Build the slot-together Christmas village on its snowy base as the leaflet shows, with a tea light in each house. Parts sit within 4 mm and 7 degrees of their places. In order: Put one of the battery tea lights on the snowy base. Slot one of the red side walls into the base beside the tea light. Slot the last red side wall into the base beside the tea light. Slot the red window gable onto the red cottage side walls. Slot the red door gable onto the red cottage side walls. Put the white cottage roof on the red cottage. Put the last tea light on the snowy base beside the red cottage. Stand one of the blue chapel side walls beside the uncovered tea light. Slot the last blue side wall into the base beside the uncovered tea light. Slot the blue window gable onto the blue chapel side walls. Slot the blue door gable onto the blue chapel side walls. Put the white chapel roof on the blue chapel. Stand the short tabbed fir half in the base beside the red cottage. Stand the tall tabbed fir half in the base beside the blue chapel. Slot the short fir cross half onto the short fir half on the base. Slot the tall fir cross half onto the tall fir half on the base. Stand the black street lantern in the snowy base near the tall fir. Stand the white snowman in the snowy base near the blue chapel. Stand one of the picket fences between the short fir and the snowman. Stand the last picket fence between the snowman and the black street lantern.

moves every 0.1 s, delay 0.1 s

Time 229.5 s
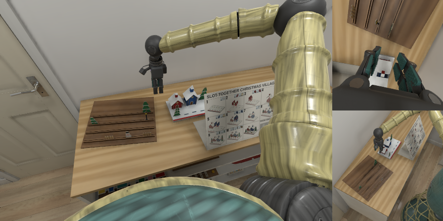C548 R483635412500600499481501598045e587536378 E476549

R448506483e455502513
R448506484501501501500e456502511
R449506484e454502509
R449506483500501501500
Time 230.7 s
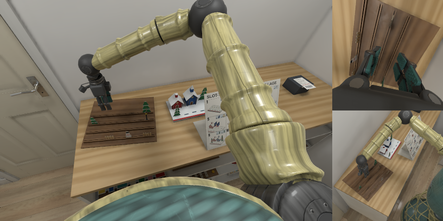C548 R417645392500600499486501599045e524542383 E476549

R459513487500502501500
R466514489501502501500
R478514493
R488513496501501501500
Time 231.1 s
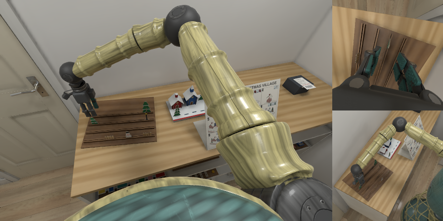C548 R400651386500600499488500599045e509547380 E476549

R495511499
R499509500500501500500
hold
R500501500
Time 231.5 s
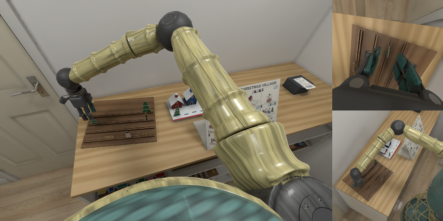C548 R398655386500600500490500599045e507549380 E476549

hold
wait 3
R501500500
hold
hold
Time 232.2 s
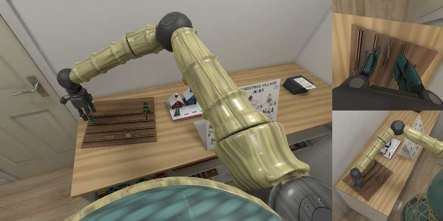C548 R398655386500600500490500599045e507549380 E476549

hold
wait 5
R500510500500500500472
R500520500
R500525500
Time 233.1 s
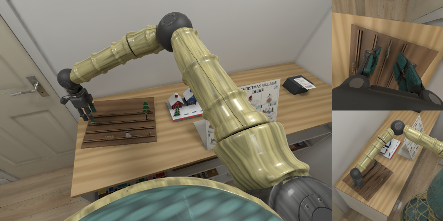C548 R398658386500600500490500599033e506552381 E476549

R500522500
R500517499
R500511499
R500507499
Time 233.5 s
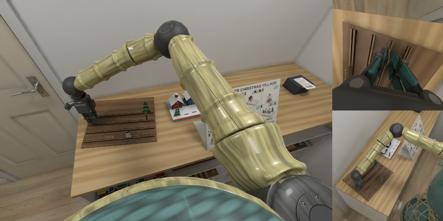C548 R398667386500600500490500599017e505556381 E476549

R500503500
hold
R500499500500500501483
hold
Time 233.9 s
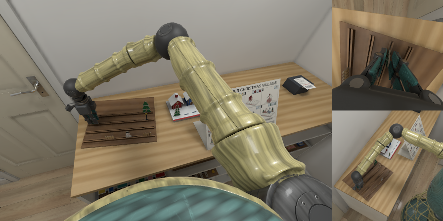C548 R398668386499600500490500599017e505557381 E476549

hold
hold
R500499499
R500494499
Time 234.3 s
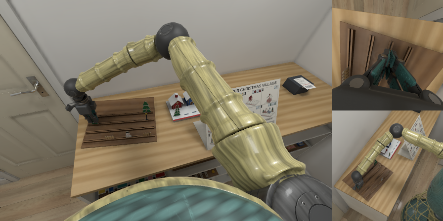C548 R398668386499600500490500599002e506557381 E476549

R500488500
R500481500
R500477500
R500477500
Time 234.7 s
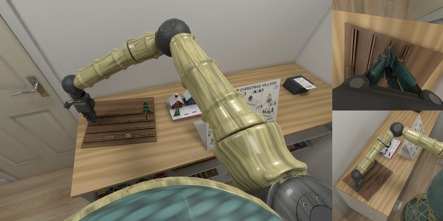C548 R398661386499600500490500599002e507552381 E476549

R500481500
R500489500
hold
hold
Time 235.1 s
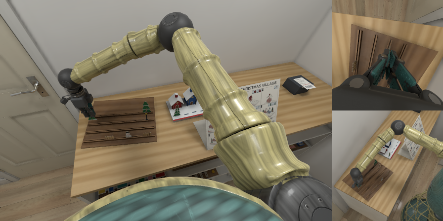C548 R398655386499600500490500599002e508550380 E476549

R501498500500503499500
R503495500500508500500
R510492501500513500500
R520490502500516500500
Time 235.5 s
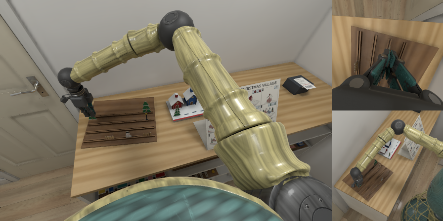C548 R400654386499600500501500600002e510547381 E476549

R533490504500518500500
R543490506500518500500
R550491506499517500500
R553491506499515499500
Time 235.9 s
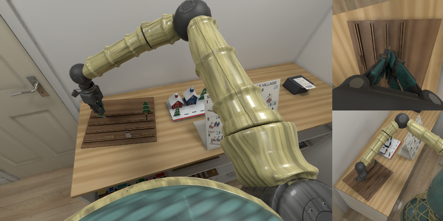C548 R417649388498600500527500596002e525540383 E476549

R554493507499514499500
R554493507499512499500
R554494507500511499500
R554495506500511499500
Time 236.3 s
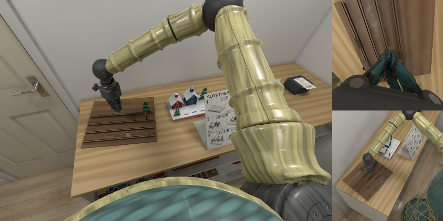C548 R441647391499600500545500589002e547533383 E476549

R554495507500512499500
R555495507499514499500
R555495507499514500500
R554495507500512500500
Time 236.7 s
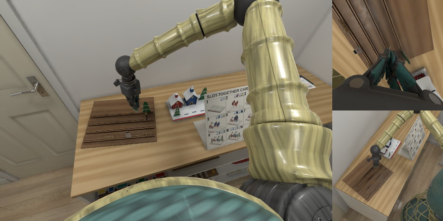C548 R464644394498600500562501579002e569530380 E476549

R555495507500511499500
R554495507500511499500
R554496506499512499500
R555497507499513499500
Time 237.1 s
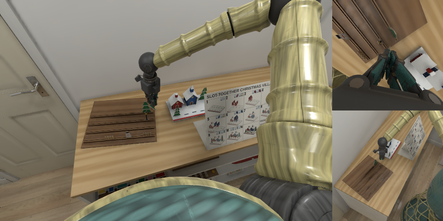C548 R488643397498600500574501567002e592529374 E476549

R555498507500514499500
R552498507500516499500e548506479
R545499506500517499500e540508481
R537501505500517499500e531506484
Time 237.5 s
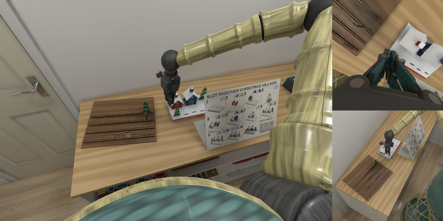C548 R510642400498600500588502548002e612531365 E476549

R524503503500515499500e519504490
R513503502500513499500e509503495
R505503501500510499500
R502503500500506499500
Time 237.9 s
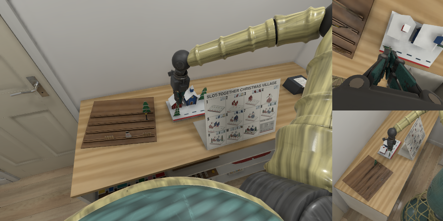C548 R517643401499600500596501528002e618533362 E476549

R500504499
R500506499500501500500
hold
R499501500
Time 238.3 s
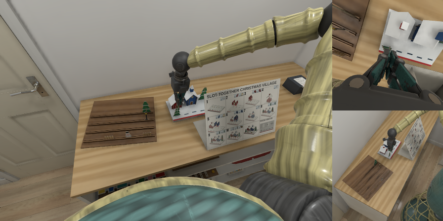C548 R517645401499600500596501527002e617533362 E476549

hold
hold
hold
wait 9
R498503500
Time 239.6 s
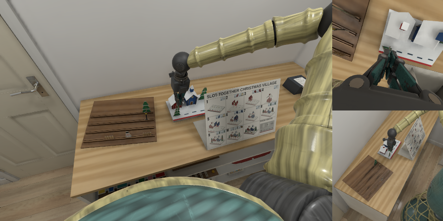C548 R517645401499600500596501527002e617533362 E476549

R497506500
R498507500
R499507499
R500511499
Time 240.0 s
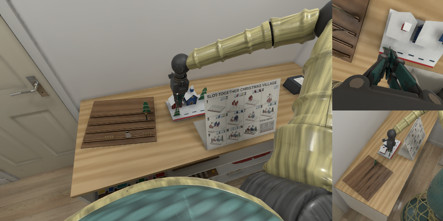C548 R517648401499600500596501527002e616534364 E476549

R500514499
R499516500
R499514500
R500511499
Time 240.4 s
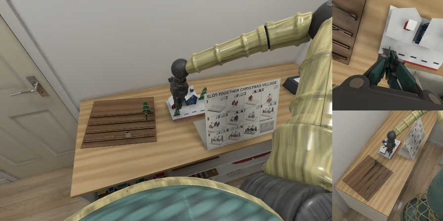C548 R517655401499600500596501527002e614536366 E476549

R500507499
R499504500
R499503500
hold
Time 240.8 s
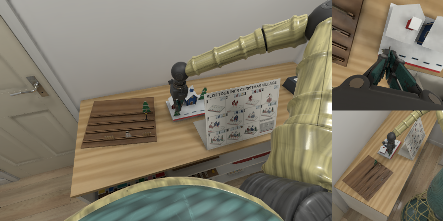C548 R516657401499600500596501527002e613537366 E476549

hold
R500500499
hold
hold
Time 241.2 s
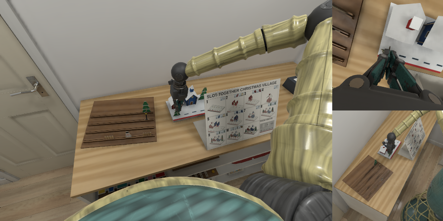C548 R517658401499600500596501527002e613537367 E476549

hold
R499506500
R499512500
R499515500
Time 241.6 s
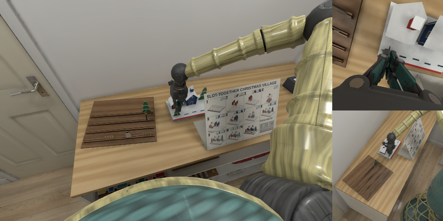C548 R516660401499600500596501527002e612538368 E476549

R500515499
R500511500
R500507500
R499503500
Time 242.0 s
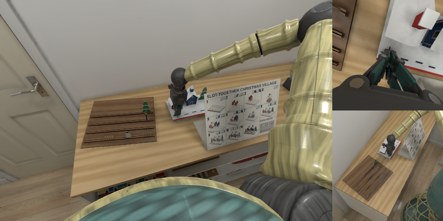C548 R516665401499600500596501527002e610540369 E476549

R499502499500500500514
R499502500499500500506
hold
hold
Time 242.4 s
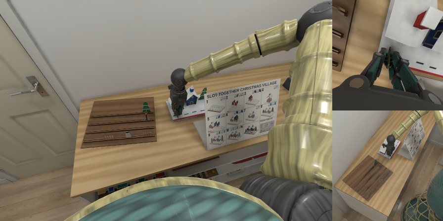C548 R516666401499600499596501527012e610540369 E476549

hold
R500499499
hold
hold
hold
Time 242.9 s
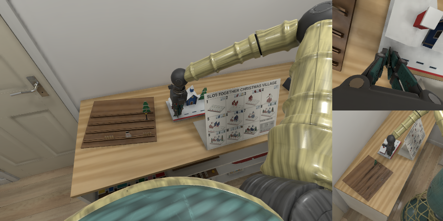C548 R516665401499600499596501527012e610540369 E476549

R499488500
R499477500500499500500
R499472499500495500500
R498473499500490500500
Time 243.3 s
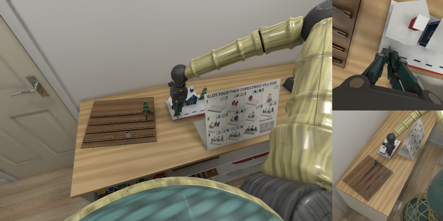C548 R516658401499600500595501530012e613537367 E476549

R495477501500485500500
R492482502500482500500
R488486502500481499500e494497503
R484488502500481499500
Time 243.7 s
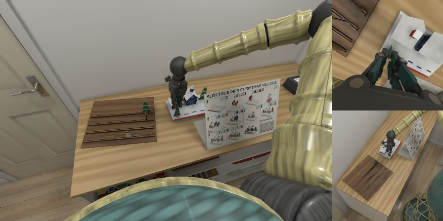C548 R513649401499600500585501553012e612534366 E476549

R480490503500481500500
R476491503500481500533
R472492504500481500500
R469493505500481500500
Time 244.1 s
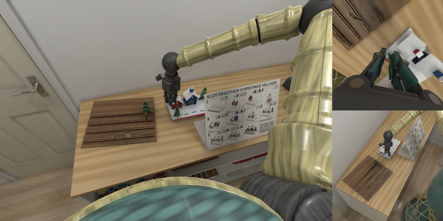C548 R503645403500600500567500575040e604532370 E476549

R468495505500481501500
R467496505500481501500
R464497506500481500500
R461497506501481500500
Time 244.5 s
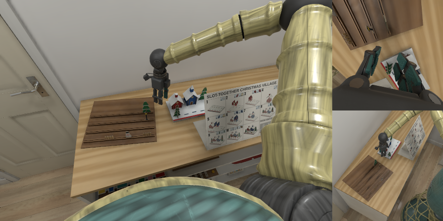C548 R487644406500600499539501592045e591531375 E476549

R463499506501481501500
R468500505500481501500
R474501504500481500500
R480502503500481500500
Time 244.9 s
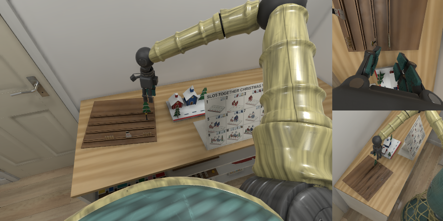C548 R475644408500600499515501599045e578533379 E476549

R486504502500483501500
R492504501501486501500
R497503500501490500500
R499503500500493500500
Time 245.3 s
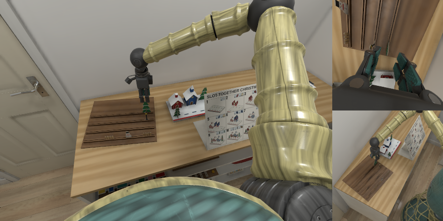C548 R471645409499600500493500600045e575535381 E476549

R499505500500496500500
R499507499
R500504499
R500501500
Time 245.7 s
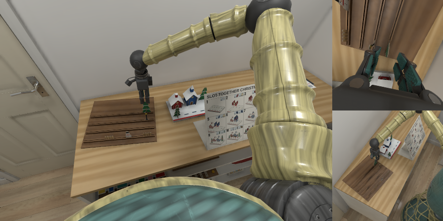C548 R471648409500600500490500599045e574536381 E476549

hold
hold
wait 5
R500510499500500500472
R500521499
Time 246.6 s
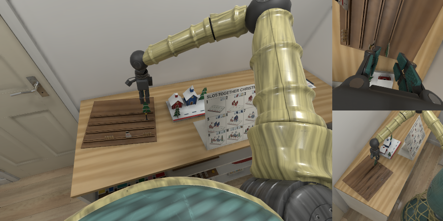C548 R471649409499600500490500599042e574537382 E476549

R500526500
R500524500
R500518499
R500512499
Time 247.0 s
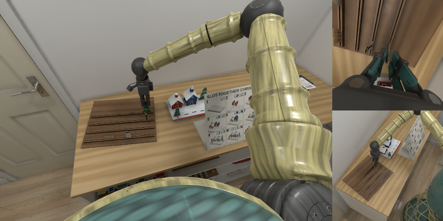C548 R471658409500600500490500599017e572542383 E476549

R499506499
hold
hold
R500499500500500500483
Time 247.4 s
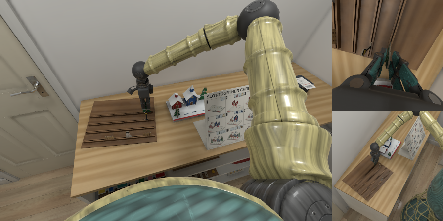C548 R471661409499600500490500599017e571543384 E476549

hold
hold
hold
R500499499
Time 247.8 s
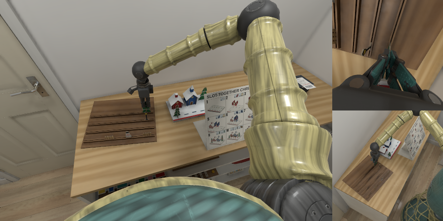C548 R471661409499600500490500599002e571542384 E476549

R500493500
R500487500
R499479499
R499475499
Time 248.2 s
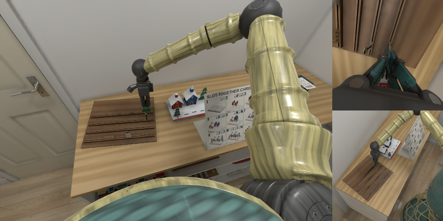C548 R471654409499600500490500599002e573540383 E476549

R500476500
R500480500
R500489500
R500496500
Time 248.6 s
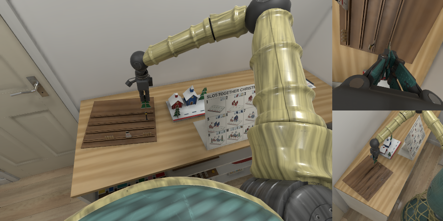C548 R471647409499600500490500599002e574536381 E476549

hold
hold
R500493500500504500500
R502486501500508500500e507495497
R507479502500512500500
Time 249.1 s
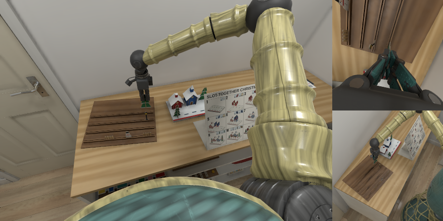C548 R471644409499600500495500600002e576535381 E476549

R513475503500515500500
R521473506500517500500
R530474509500518500500
R538476511499518499500
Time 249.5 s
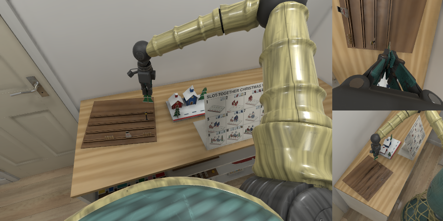C548 R480633412499600500520500598002e586529376 E476549

R544479513499518499500
R547482515500516499500
R548485515500515499500
R549487515500514499500
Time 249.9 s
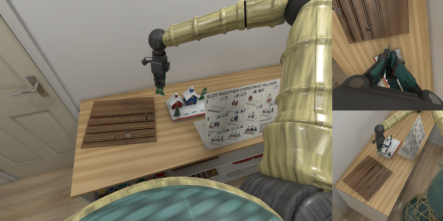C548 R498626417499600500541501591002e602527369 E476549

R550488515500513499500
R550489515500514499500
R550490515500515499500e536509481
R550491515500514499500
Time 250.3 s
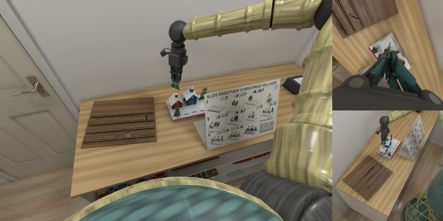C548 R522621424499600500561501579002e618530361 E476549

R550492515500514499500
R550494515500515499500
R550497515500516499500
R547501514500517499500
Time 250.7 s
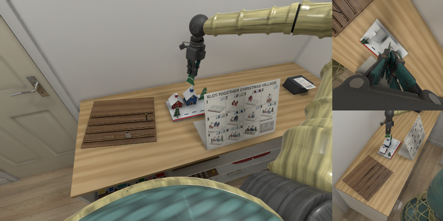C548 R541618430499600499575501566002e631535353 E476549

R541506513500517499500
R532510510501517499500
R524514508501517499500
R515515504500515499500
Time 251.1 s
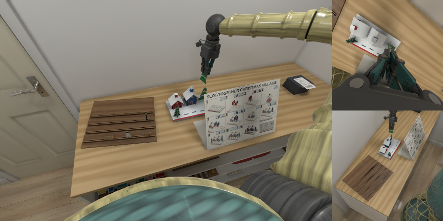C548 R558622435499600500590501544002e637539348 E476549

R508514502500512499500
R503511501501509499500
R500508500501506500500
R499507499
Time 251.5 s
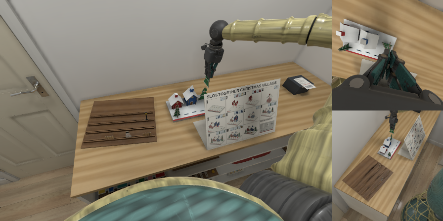C548 R561628436500600500596500528002e638540349 E476549

R500506499
hold
R499501500
hold
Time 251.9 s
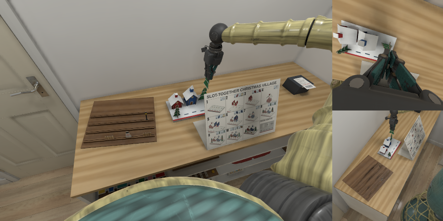C548 R561630436500600500596500527002e637541349 E476549

R499499499
hold
hold
hold
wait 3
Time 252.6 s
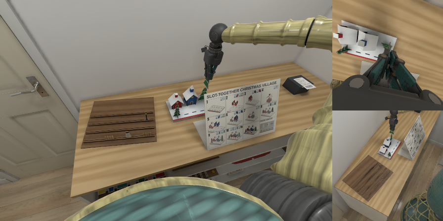C548 R561630436500600500596500527002e637541349 E476549

hold
R498503499
R498505498
R498506498
R499507499
R499511499
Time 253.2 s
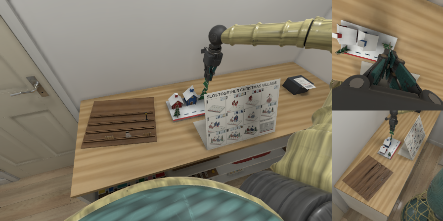C548 R561632435500600500596500527002e637541349 E476549

R499514499
R499516499
R500517499
R499517500
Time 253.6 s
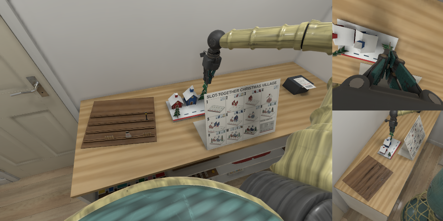C548 R561639435500600500596500527002e636543351 E476549

R499516499
R499511499
R500506499
R500504499
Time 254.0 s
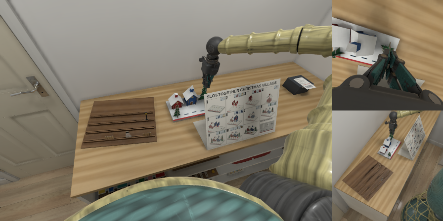C548 R560645435500600500596500527002e635544352 E476549

R500504499
R499502500
hold
hold
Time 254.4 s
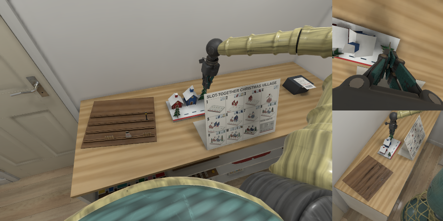C548 R561647435500600500596500527002e635544352 E476549

hold
R499506499
R499514500
R499517500
